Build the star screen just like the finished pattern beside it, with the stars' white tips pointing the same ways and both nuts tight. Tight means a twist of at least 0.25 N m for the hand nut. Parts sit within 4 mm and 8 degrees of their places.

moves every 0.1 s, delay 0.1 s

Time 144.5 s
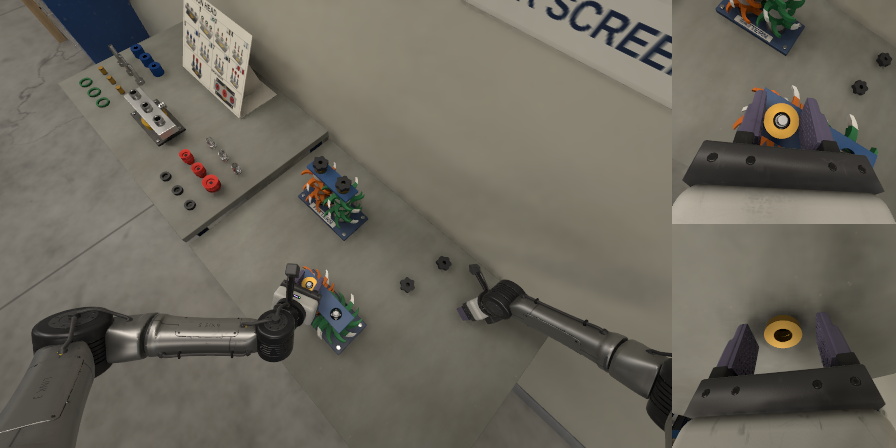C565 R604730280501600500593499537067e632624232 L486681292532562572592498461039e392635255 E500566

L500500500500500500500
hold
hold
hold
R500500500500500500464 L500500500500500500516
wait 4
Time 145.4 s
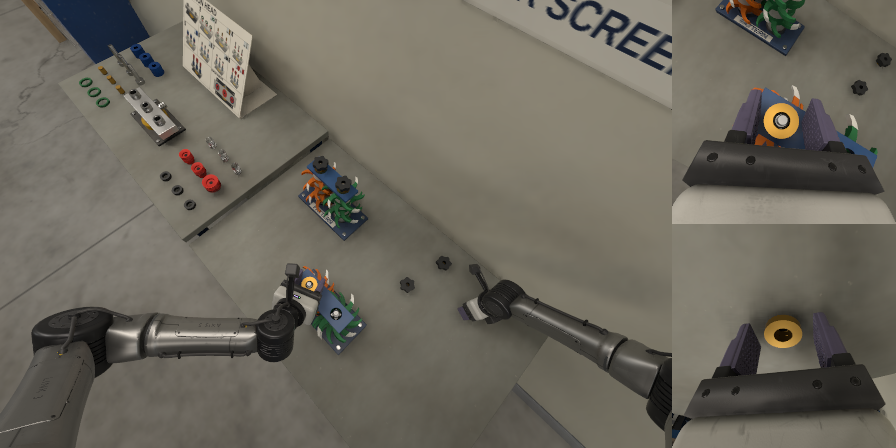C565 R604730280501600500593499537058e632624232 L486681292532562572592498461053e392635255 E500566

hold
hold
hold
R499496500 L500497500
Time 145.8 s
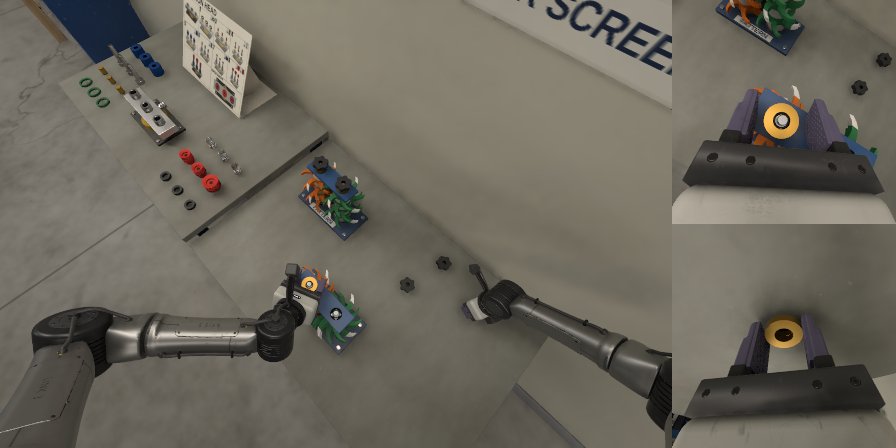C565 R604730280501600500593499537039e632624232 L486681292532562572592498461055e392635255 E500566

R497485500 L499490500499500501500
R491475500 L497484503500501500500
R477471499 L491480511501505499500
R462471497 L484483517501509499500
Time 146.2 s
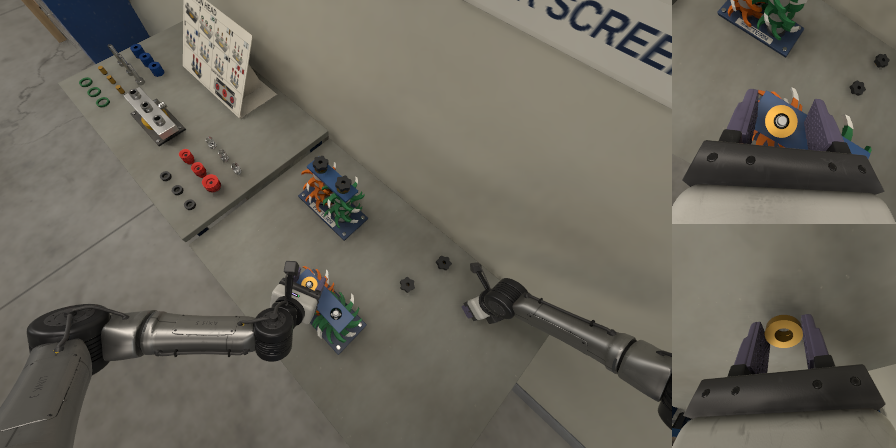C565 R602724280501600501593499537039e635620231 L486677293532562572592498461055e391633256 E500566

R456475497 L479492522502511498500
R455477497 L479502524502513498500
R455477495 L480510522502513498500
R454477495 L481515521502513497500
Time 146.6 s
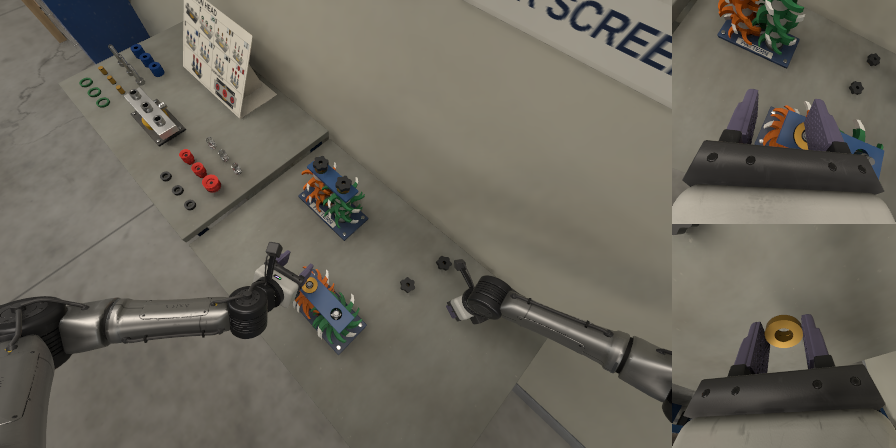C565 R584712278501600501593499537039e635620233 L478673302545559567584498446055e381621257 E500566

R454478496 L483520520502514497500
R454478497 L483522519503514497500
R454478496 L484523519503513497500
R454478495 L483525517502513498500
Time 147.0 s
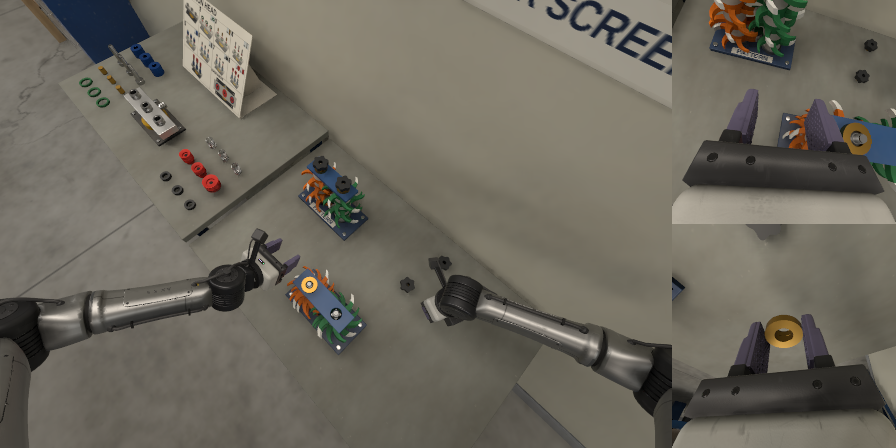C565 R564702277501600501593499537039e629625238 L470681311560555558571497430055e376618255 E500566

R454478496 L484524517502513498500
R454477496 L483524518502513498500
R454477494 L483524518502513498500
R455477495 L483523517502513498500
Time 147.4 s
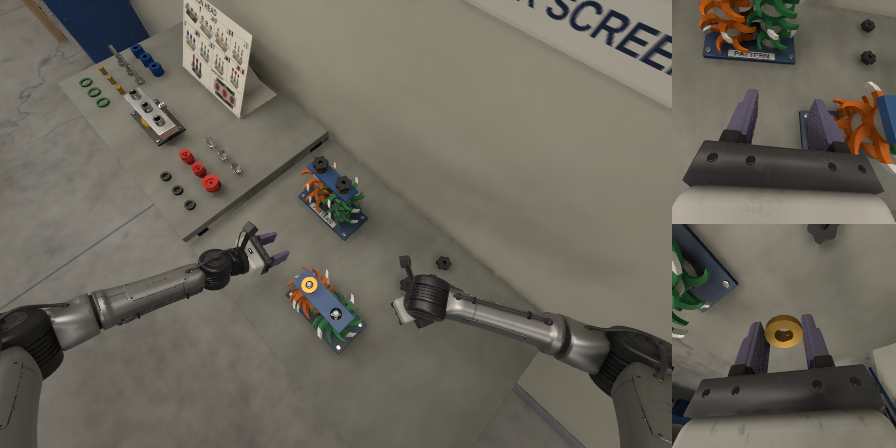C565 R543692274501600500593499537039e619632245 L462692319572551547555497417055e379624252 E500566

R455478496 L486520515502511498500
R455478496 L489516513502509498500
R455478496e459514517 L492512509501507499500
R457478496 L495508505500504499500
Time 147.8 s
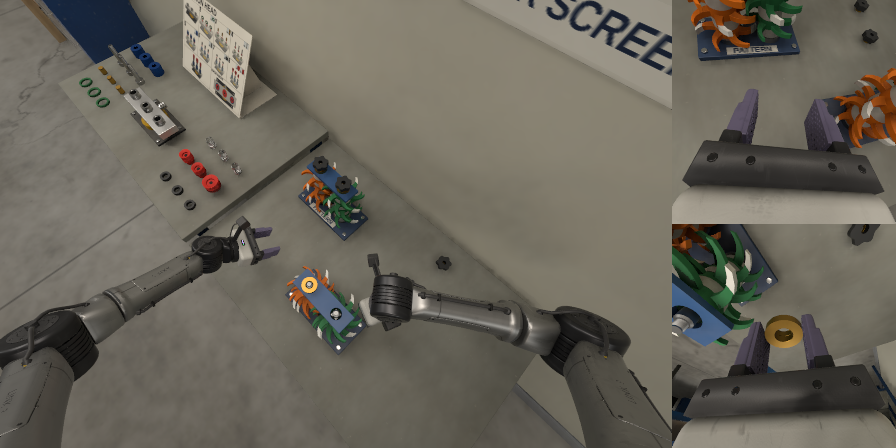C565 R523682272501600500593499537039e603638255 L456701326581547535540498408055e386631252 E500566

R458479496e460505520
R463481496e465494527
R473486497e475487526
R484491499e485488519 L500500501
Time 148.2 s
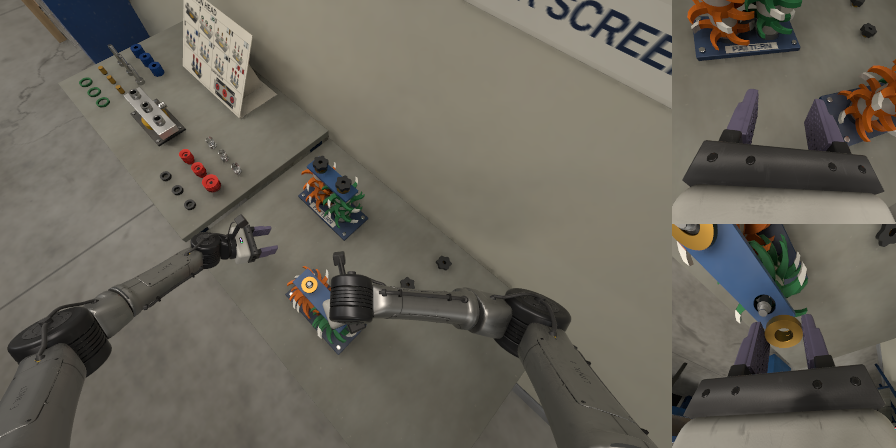C565 R505673271501600501593499537039e586640264 L454703327583546532537498407055e389633254 E500566

R493496499e493494509
hold
hold
hold
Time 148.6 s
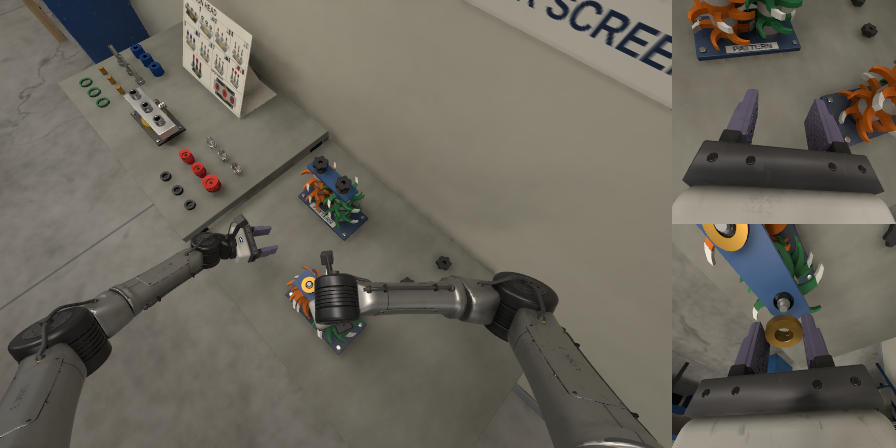C565 R501671270501600500593499537039e582637269 L454703327583546532537498407055e389633254 E500566

hold
hold
R500501501
hold
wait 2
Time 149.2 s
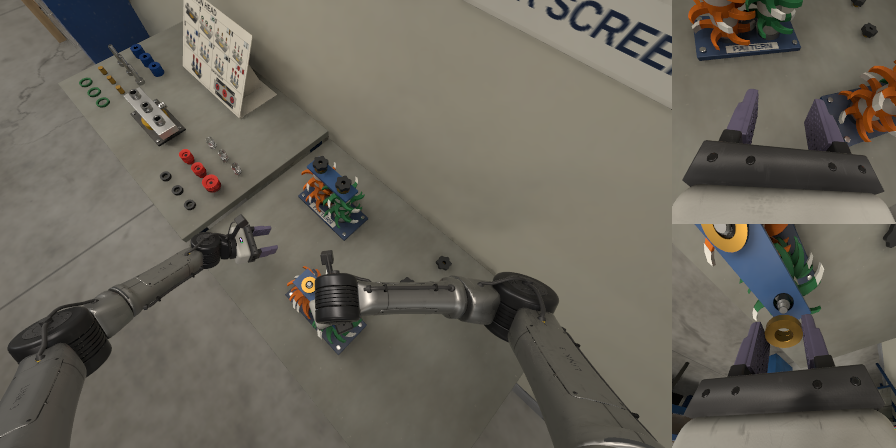C565 R501671271501600500593499537039e582637269 L454703327583546532537498407055e389633254 E500566

R500507503
R499514505
R499517503
R499517501
